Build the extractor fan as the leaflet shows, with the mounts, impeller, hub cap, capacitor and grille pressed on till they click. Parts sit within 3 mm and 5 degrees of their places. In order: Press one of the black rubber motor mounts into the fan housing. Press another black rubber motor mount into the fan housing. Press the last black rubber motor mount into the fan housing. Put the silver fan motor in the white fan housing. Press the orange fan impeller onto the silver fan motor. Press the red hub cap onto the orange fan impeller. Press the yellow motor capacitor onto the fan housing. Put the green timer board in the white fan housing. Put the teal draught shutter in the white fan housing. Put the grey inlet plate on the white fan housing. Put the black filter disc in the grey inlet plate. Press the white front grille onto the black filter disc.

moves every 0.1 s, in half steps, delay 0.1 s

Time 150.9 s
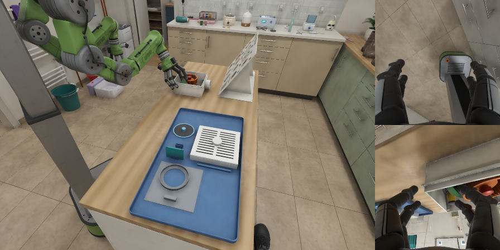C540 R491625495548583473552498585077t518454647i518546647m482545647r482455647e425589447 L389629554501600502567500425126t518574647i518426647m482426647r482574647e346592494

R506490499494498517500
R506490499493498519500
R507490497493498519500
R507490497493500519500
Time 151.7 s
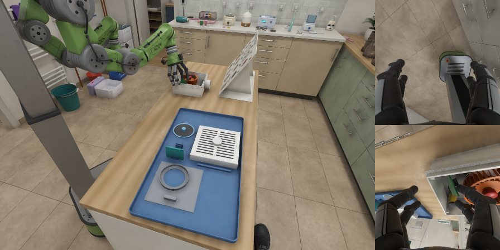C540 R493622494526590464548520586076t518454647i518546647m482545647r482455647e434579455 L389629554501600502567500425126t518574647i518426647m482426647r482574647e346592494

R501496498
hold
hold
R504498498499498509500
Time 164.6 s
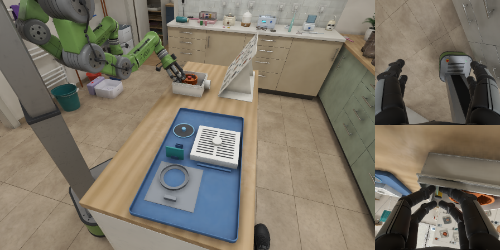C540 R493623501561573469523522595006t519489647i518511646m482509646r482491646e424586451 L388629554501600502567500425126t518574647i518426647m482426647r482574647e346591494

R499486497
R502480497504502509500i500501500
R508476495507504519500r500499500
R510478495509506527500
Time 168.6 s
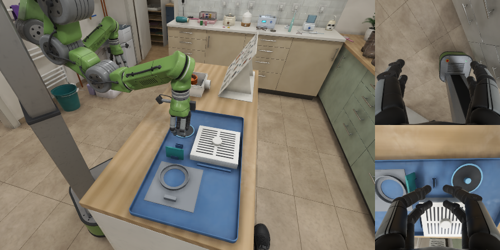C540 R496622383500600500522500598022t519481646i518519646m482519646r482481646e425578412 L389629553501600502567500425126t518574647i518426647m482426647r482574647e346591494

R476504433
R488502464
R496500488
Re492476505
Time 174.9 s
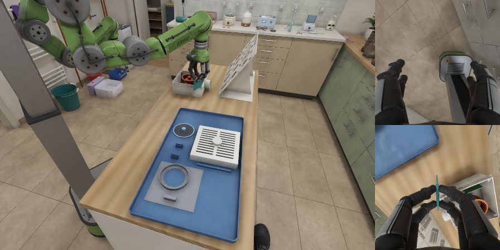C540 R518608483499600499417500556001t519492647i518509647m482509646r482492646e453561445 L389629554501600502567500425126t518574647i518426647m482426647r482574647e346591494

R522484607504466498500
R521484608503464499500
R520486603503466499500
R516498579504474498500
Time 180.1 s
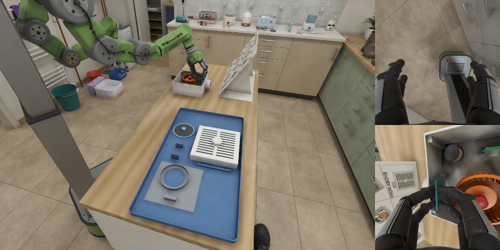C540 R523625515542590487413544522001t519490647i518508646m482508646r482490647e447573462 L388629554501600502567500425126t518574647i518426647m482426647r482574647e346591494

Rt500505498i500494498m500497499r500506498
Rt500499500i500499500m500499500r500500501
Ri500501500m500501500r500499500
Rt500499499i500502500m500502500r500499499
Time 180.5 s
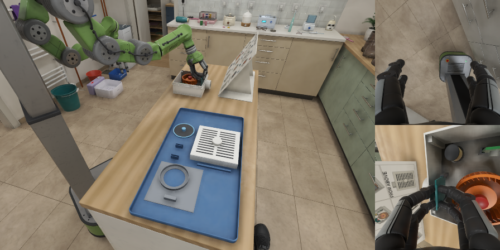C540 R524625515542590487413544522003t519489648i518508646m482509646r482489648e447573462 L389629554501600502567500425126t518574647i518426647m482426647r482574647e346591494

Rt500499499i500502500m500502500r500498499
hold
R499494497m500501500
R499484497
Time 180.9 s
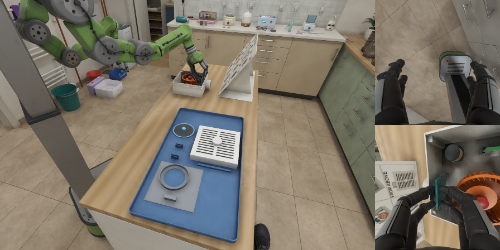C540 R524625515542590487413544522007t519488647i518511646m482511646r482488647e447573462 L389629554501600502567500425126t518574647i518426647m482426647r482574647e346591494

R499474497503500507500
R499470497505500515500m500499500r500501500
R501468498505500522500t500501500m500500501
R502470497505500525500i500501501
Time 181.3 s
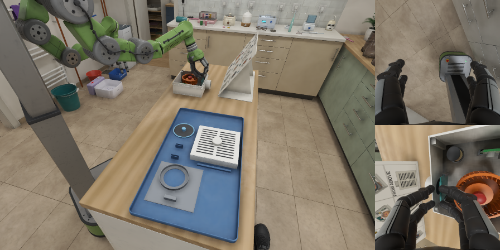C540 R524620515536592489410538522007t519487647i518510646m482511646r482487647e450569462 L388629554501600502567500425126t518574647i518426647m482426647r482574647e346591494

R502476497506500520500
hold
hold
hold
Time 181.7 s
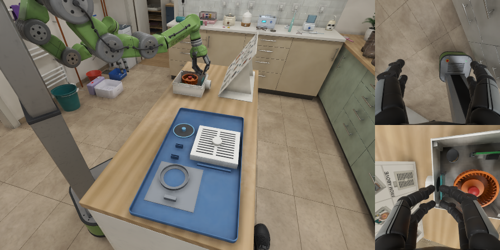C540 R524617515526596492407527523007t519488647i518512647m482511647r482488647e453565463 L389629554501600502567500425126t518574647i518426647m482426647r482574647e346591494

R495492475499506502500t500495500i500505500m500505500r500495500
R493488448501512503500t500493500i500507500m500508500r500493500
R489494417502518504500
R485504398502524504500
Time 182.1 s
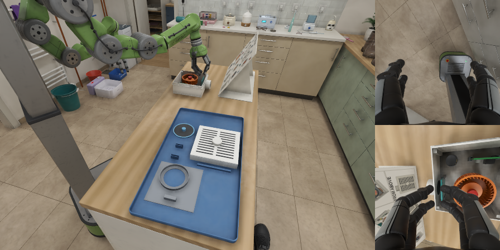C540 R523616509524597491408526528017t519483647i518516647m482516647r482483647e451568457 L389629554501600501567500425126t518574647i518426647m482426647r482574647e346591494

R483510385500528504500
R483510385500528504500
R485510386501528506500
R484510388501528506500
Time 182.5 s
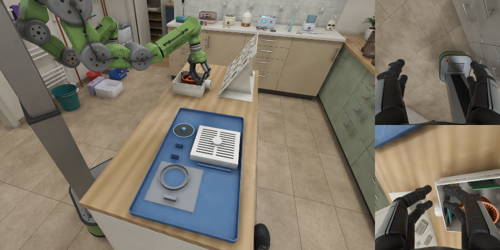C540 R520617486520597489414523545021t519481647i518518647m482519647r482481647e445575444 L389629553501600502567500425126t518574647i518426647m482426647r482574647e346591494

R485510386501528506500
R483510385500528504500
R483510385500528504500
R483510385501528506500
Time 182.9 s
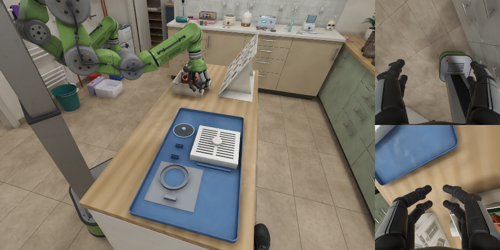C540 R517619463515598487424519562021t519481647i518518647m482519647r482481647e439578433 L389629554501600501567500425126t518574647i518426647m482426647r482574647e346591494

R484510383502528504500
R484510383502528504500
R482512384502528504500
R481512386502528504500e477500466 Le500502500
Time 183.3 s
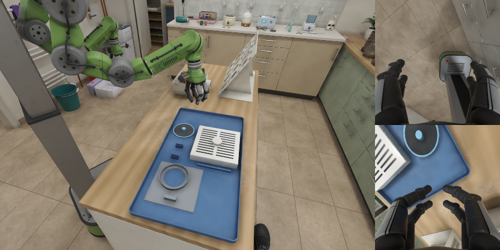C540 R514621439510599488437516576021t519481647i518518647m482519647r482481647e434581424 L389629553501600502567500425126t518574647i518426647m482426647r482574647e346591494

R481512386502528504500
R481510386501528503500
R479510384502526501500
R478510386503526502500
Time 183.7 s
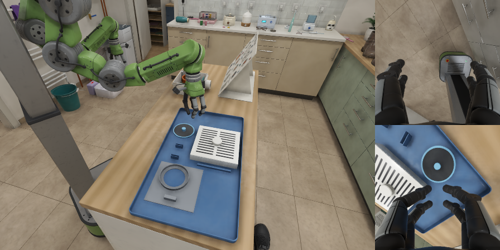C540 R510624416505599489452512587021t519481647i518518647m482519647r482481647e430581418 L389629553501600502567500425126t518574647i518426647m482426647r482574647e346591494

R475510387503528502500
R476508390502528501500
R474508388502528501500
R474508388503526502500
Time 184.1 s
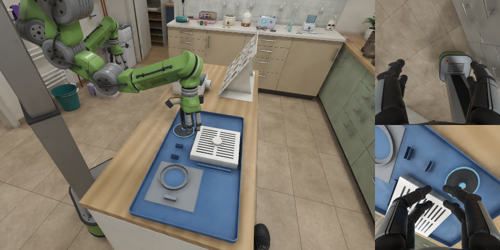C540 R505626393503600492470509595021t519481647i518519647m482519647r482481647e429582413 L389629553501600502567500425126t518574647i518426647m482426647r482574647e346591494

R472510387503526502500
R472510387502528501500
R474510388502528501500
R473508390503526499500
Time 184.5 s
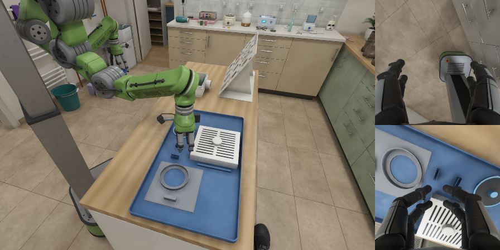C540 R500628369500600495489505599021t519481647i518519647m482519647r482481647e431582406 L389629553501600502567500425126t518574647i518426647m482426647r482574647e346591494

R472508392503526499500
R470508391503528499500
R470508391503528499500
R473506393503526499500
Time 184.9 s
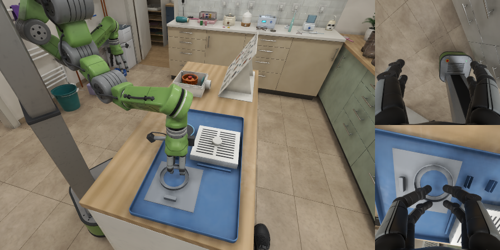C540 R494630346500600498508502600021t519481647i518519647m482519647r482481647e435581396 L389629553501600502567500425126t518574647i518426647m482426647r482574647e346591494

R479506411503522499500
R484506433500516500500
R490504463498508499500
hold
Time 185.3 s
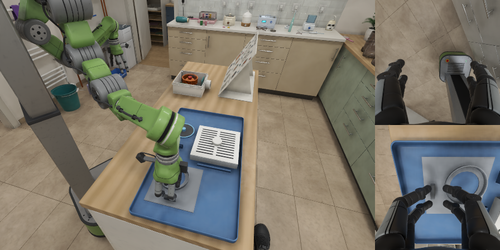C540 R491632330499600501521499598021t519481647i518519647m482519647r482481647e438579388 L389629553501600502567500425126t518574647i518426647m482426647r482574647e346591494

hold
R498498503
R497498501500500500500
hold
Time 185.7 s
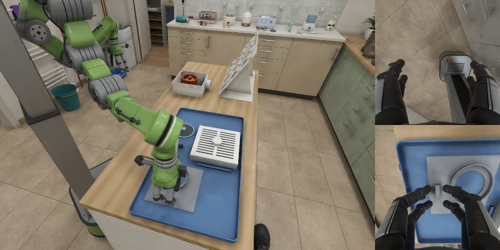C540 R490632329500600500522500598021t519481647i518519647m482519647r482481647e438579387 L389629553501600502567500425126t518574647i518426647m482426647r482574647e346591494

R500506500
R503522502500502500500
R503530502
R501528503
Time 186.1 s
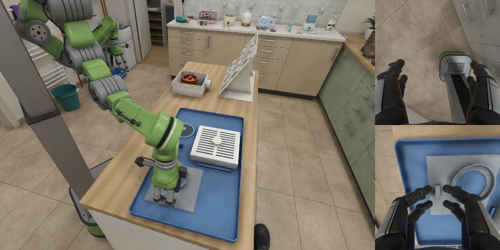C540 R491635329499600500523500597021t519481647i518519647m482519647r482481647e438580387 L389629553501600502567500425126t518574647i518426647m482426647r482574647e346591494

R497518501
R497508501
hold
hold
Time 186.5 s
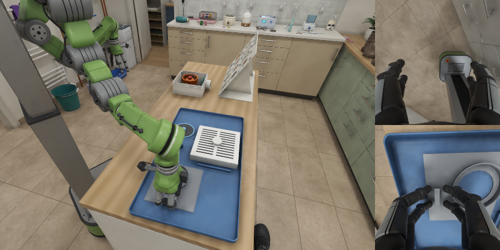C540 R491639329500600500523500597021t519481647i518518647m482519647r482481647e438581387 L389629553501600502567500425126t518574647i518426647m482426647r482574647e346591494

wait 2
R498500503
Ri500501500
R498500503
Rr500499500
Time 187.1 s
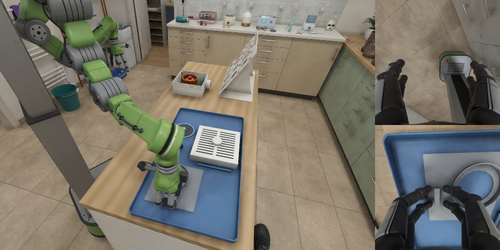C540 R491639329500600500523500597021t519481647i518518647m482519647r482481647e438581387 L389629553501600502567500425126t518574647i518426647m482426647r482574647e346591494

Ri500501500r500499500
Rt500504500i500497500m500497500r500504500
Rt500506500i500495500m500495500r500506500
Rt500506500i500495500m500495500
Rt500506500i500495500m500494500r500506500
Rt500501500i500495500m500495500r500506500
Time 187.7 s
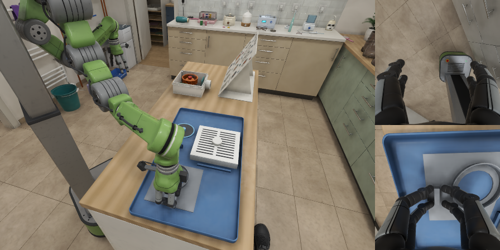C540 R491639329500600500523500597012t519486647i518514647m482515647r482485647e438581387 L389629553501600502567500425126t518574647i518426647m482426647r482574647e346591494

Ri500499500m500494500r500506500
Rt500506497i500493497m500493497r500507497
Rt500515494i500482492m500483492r500517492
Rt500521490i500473485m500473485r500528484
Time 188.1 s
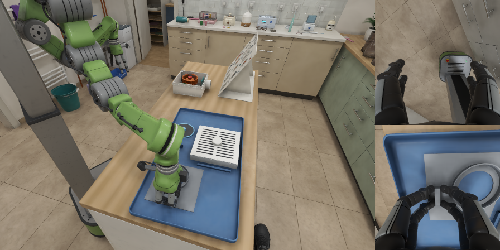C540 R491639329500600500523500597007t519489647i518512647m482512647r482489647e438581387 L389629553501600502567500425126t518574647i518426647m482426647r482574647e346591494

Rt500521489i500471483m500471483r500529483
Ri500471484
Rt500520490m500472484r500528484
hold
R499494502
R500470507
R504444517
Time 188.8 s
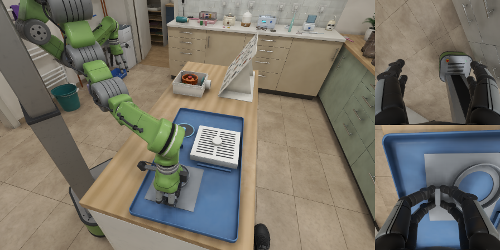C540 R491637330500600500523500597006t519490646i518512646m482511646r482489646e438581387 L389629553501600502567501425126t518574647i518426647m482426647r482574647e346591494

R511430543
R518434573
R524444596
R529452604
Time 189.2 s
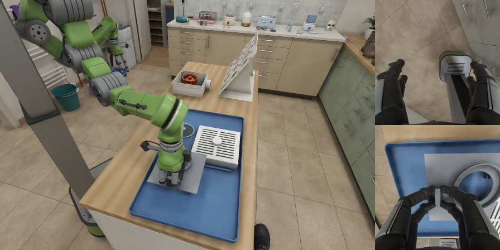C540 R495624342500600499523501597006t519490646i518512646m482511646r482489646e437579394 L389629553501600502567501425126t518574647i518426647m482426647r482574647e346591494

R530458605503502499500
R529460606
R527464607
R524470610
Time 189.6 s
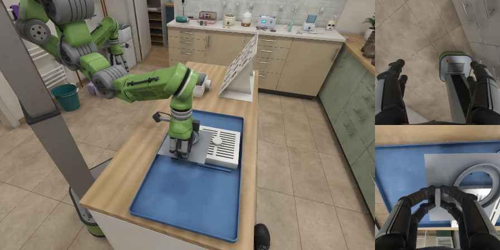C540 R501617364500600500524500597006t519490646i518512646m482511646r482489646e436577403 L389629553501600502567501425126t518574647i518426647m482426647r482574647e346591494

R519476614
R516480617
R513486617503500499500
R511490616
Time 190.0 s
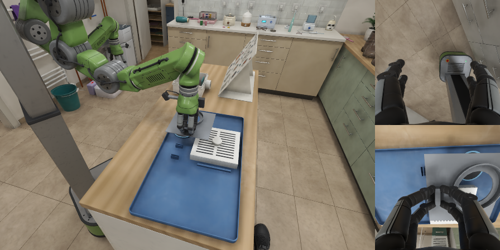C540 R505613387500600500524500597006t519490646i518512646m482511646r482489646e434576410 L389629553501600502567501425126t518574647i518426647m482426647r482574647e346591494

R508494617
R508496617
R507498616503500499500
R507498616
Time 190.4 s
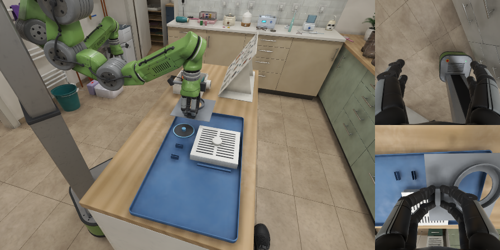C540 R507612411500600500524500597006t519490646i518512646m482511646r482489646e433577417 L389629553501600502567501425126t518574647i518426647m482426647r482574647e346591494

R507498616
R504498616
R502500615503500499500
R501502614
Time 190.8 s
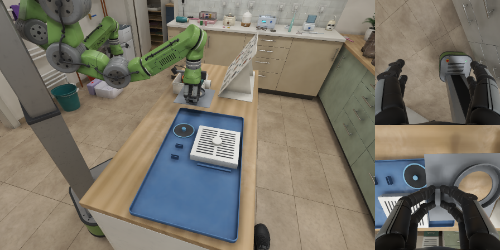C540 R509612435500600500524500597006t519490646i518512646m482511646r482489646e436578423 L389629553501600502567501425126t518574647i518426647m482426647r482574647e346591494

R499502613
R494502613504500498500
R491504615
R486506615
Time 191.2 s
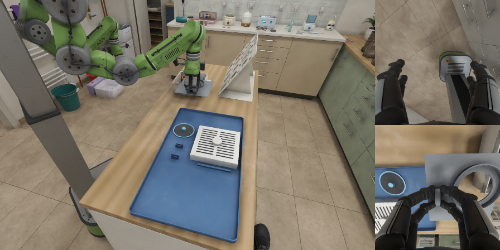C540 R509613455501600501524499597006t519490646i518512646m482511646r482490646e439579429 L389629553501600502567500425126t518574647i518426647m482426647r482574647e346591494

R483508615
R482510614
R482510614
R482510610
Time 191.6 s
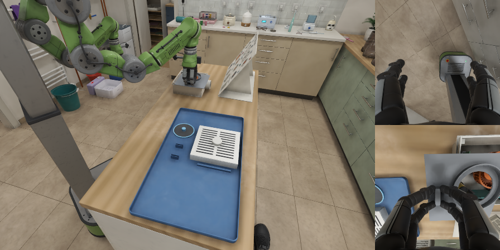C540 R505616482501600501524499597006t519490646i518512646m482511646r482490646e444582442 L389629554501600502567500425126t518574647i518426647m482426647r482574647e346591494

R486512588
R490516560504502498500t500520489r500527485
R493512529
R497502508
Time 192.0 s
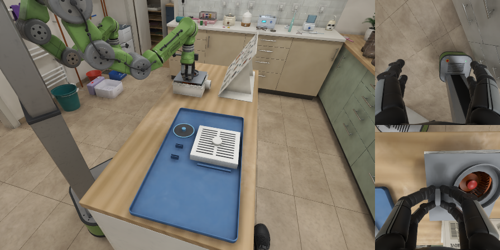C540 R503619496502600501525498597006t519490646i518512646m482511646r482489646e446583449 L389629554501600502567500425126t518574647i518426647m482426647r482574647e346591494

hold
hold
hold
hold
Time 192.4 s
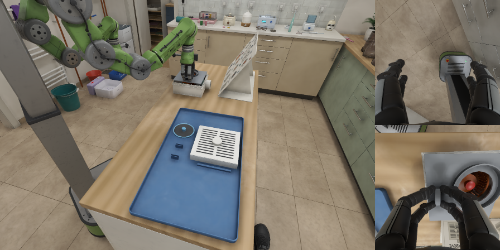C540 R503619496502600502525498597006t519490646i518512646m482511646r482489646e446584449 L389629553501600502567500425126t518574647i518426647m482426647r482574647e346591494

hold
R499498497
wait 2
R499498497
hold
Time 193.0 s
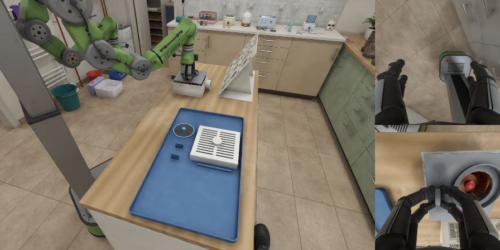C540 R504619496502600502525497597006t519490646i518512646m482511646r482489646e446584449 L389629554501600502567500425126t518574647i518426647m482426647r482574647e346591494

R501500498500498500500
R501504498497496501500
R502508497497496501500
R501510498
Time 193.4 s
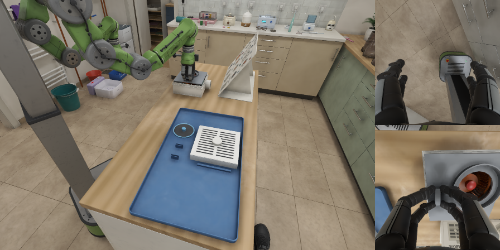C540 R504621496501600501523499597006t519490646i518512646m482511646r482489646e446584449 L389629554501600502567500425126t518574647i518426647m482426647r482574647e346591494

R498510499
R497506501503500499500
R496506500504500500500
R498508499
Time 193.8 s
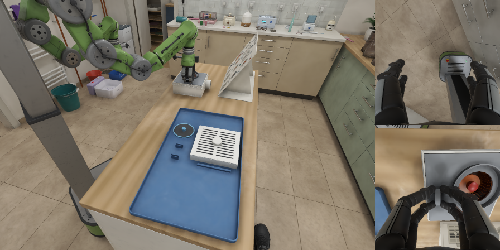C540 R504623496501600502523498597006t519490646i518512646m482511646r482489646e446585449 L389629554501600502567500425126t518574647i518426647m482426647r482574647e346591494

R498506499
R498502499502500501500
hold
hold
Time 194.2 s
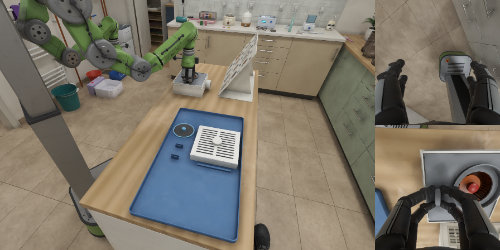C540 R504623496501600503523497597006t519490646i518512646m482511646r482489646e446585448 L389629553501600502567500425126t518574647i518426647m482426647r482574647e346591494

Rt500515493i500478489m500478489r500520490
Rt500505498i500492497m500492497r500507497
Rt500499500i500501500m500501500r500499500
Rt500499500i500501500m500501500r500499500
Rt500498500i500501500m500501500r500499500
Rt500498500i500502500m500502500r500498500
Rt500497500i500503500m500503500r500497500
Rt500496500r500496500
Ri500501500
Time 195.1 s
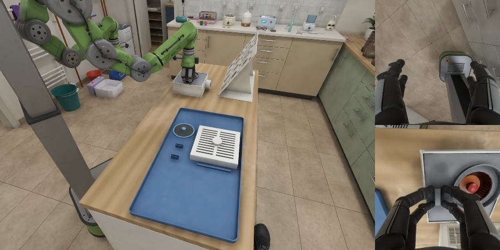C540 R504623497501600503523497597014t519486646i518516647m482516647r482486646e446585448 L389629554501600502567500425126t518574647i518426647m482426647r482574647e346591494

Rt500497500r500497500
R499496497
R499476497
R499452494
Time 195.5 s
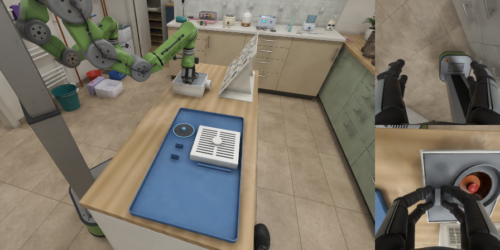C540 R504623496501600503523497597017t519483646i518516647m482516647r482483646e446585448 L389629554501600502567500425126t518574647i518426647m482426647r482574647e346591494

R499436476500502500500
R498436451500506500500
R497464422500510500500t500500501
R496500402497516501500
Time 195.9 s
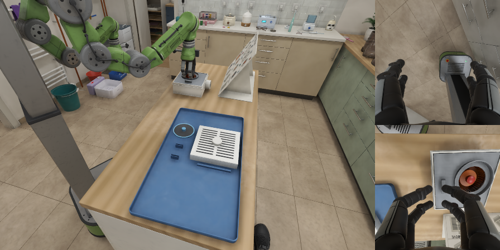C540 R504611488501600504526496596018t519483646i518516647m482516647r482483646e445578444 L389629554501600501567500425126t518574647i518426647m482426647r482574647e346591494

R497524394497518501500m500501500
R498530392497518501500
R498532395499518502500
R498530395499520502500
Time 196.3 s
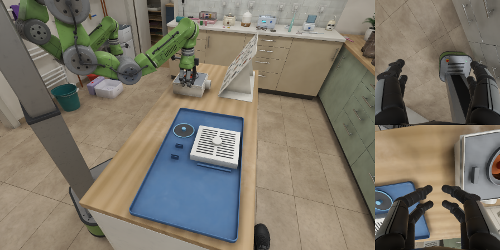C540 R503616468501600503537497593018t519483647i518516647m482517647r482483646e439582435 L389629553501600502567500425126t518574647i518426647m482426647r482574647e346591494

R497530394497520501500
R498528392496518502500
R498528392496518502500
R497530394497518501500
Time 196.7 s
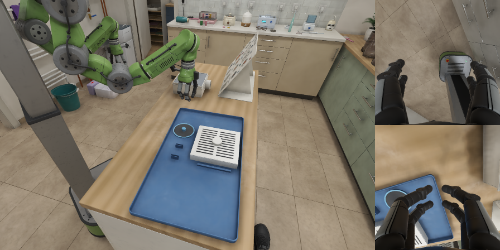C540 R503622444500600502550498586018t519483647i518516647m482517647r482483646e432587424 L389629553501600502567500425126t518574647i518426647m482426647r482574647e346591494

R497530394497518501500
R497530394497518501500
R497528394497518501500
R496528398497518501500
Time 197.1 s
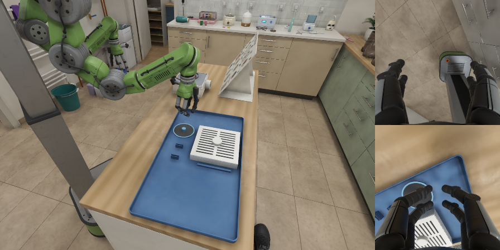C540 R502628425500600501560499580018t519483647i518516647m482517647r482483646e429590420 L389629553501600502567500425126t518574647i518426647m482426647r482574647e346591494

R496524414497516501500
R497518434498512499500
R499508464
R499502487
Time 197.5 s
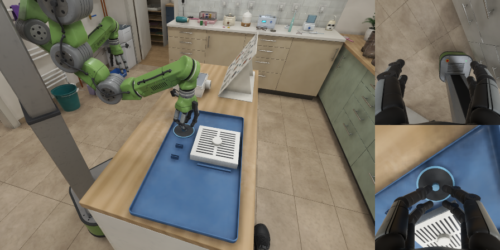C540 R502633408500600501568499574018t519483647i518516647m482517647r482483646e428593416 L389629553501600502567500425126t518574647i518426647m482426647r482574647e346591494

R498498499
hold
hold
Re490452501
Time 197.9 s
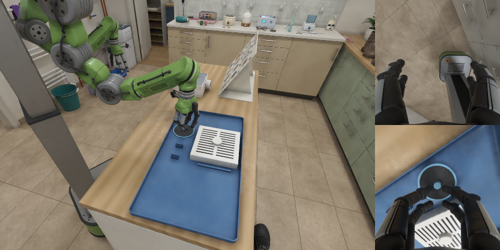C540 R502633408500600500568500574018t519483647i518516647m482517647r482483646e428593416 L389629553501600502567500425126t518574647i518426647m482426647r482574647e346591494

Re490452501
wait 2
R498508499t500495500i500506500m500505500r500495501
R501516498
R501524498
R501526498i500502500r500498500
